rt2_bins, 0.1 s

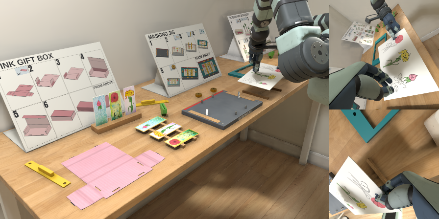R 535 -216 97, -36 92 -14, 5 -13 -99, 0, tips 13 34 104, 20 41 105, 6 42 104, -8 36 47. L 483 -24 137, 0 0 -100, -77 64 0, 4, tips 12 -31 105, 20 -48 106, 5 -48 105, -8 -34 55. Base. Camera -446 879 531, 81 -40 -43, -45 -89 0

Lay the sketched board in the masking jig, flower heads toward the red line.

0 128 128 128 128 128 128 254 128 128 128 128 128 128 128 128 128 128 128 128 128 128 128 128 128 128 240 128 128 128 128 128 128 128 128 128 128 128 128 128 128 128
